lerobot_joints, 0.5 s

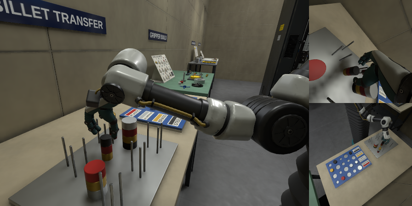R joints 29 -8 79 -28 -76 15, 581 -236 98, -6 -18 -98, 95 -31 -1, 50, tips 16 14 124, 23 80 125, 6 80 126, -10 40 66, -22 39 59. Torso joints 457. Base. Camera 406 158 339, 7 -94 -34, -100 -8 3
{"j1.pos": 29.4, "j2.pos": -8.0, "j3.pos": 78.7, "j4.pos": -28.2, "j5.pos": -76.1, "j6.pos": 15.2, "grip.pos": 52, "thumb_x.pos": 15.5, "thumb_y.pos": 14.4, "thumb_z.pos": 124.2, "index_x.pos": 23.4, "index_y.pos": 79.7, "index_z.pos": 125.2, "middle_x.pos": 6.0, "middle_y.pos": 79.7, "middle_z.pos": 125.6, "ring_x.pos": -9.8, "ring_y.pos": 40.0, "ring_z.pos": 66.0, "little_x.pos": -21.6, "little_y.pos": 39.4, "little_z.pos": 59.0, "t1.pos": 457.0, "forward.pos": 0.0, "left.pos": 0.0, "turn_left.pos": 0.0}

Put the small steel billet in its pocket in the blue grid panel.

{"j1.pos": 28.6, "j2.pos": -7.5, "j3.pos": 76.8, "j4.pos": -28.1, "j5.pos": -73.5, "j6.pos": 16.4, "grip.pos": 27, "thumb_x.pos": 14.5, "thumb_y.pos": 26.4, "thumb_z.pos": 124.2, "index_x.pos": 23.3, "index_y.pos": 66.7, "index_z.pos": 125.3, "middle_x.pos": 6.0, "middle_y.pos": 65.8, "middle_z.pos": 125.6, "ring_x.pos": -9.9, "ring_y.pos": 39.9, "ring_z.pos": 65.8, "little_x.pos": -21.4, "little_y.pos": 39.4, "little_z.pos": 59.0, "t1.pos": 457.0, "forward.pos": -0.1, "left.pos": 0.1, "turn_left.pos": 0.0}
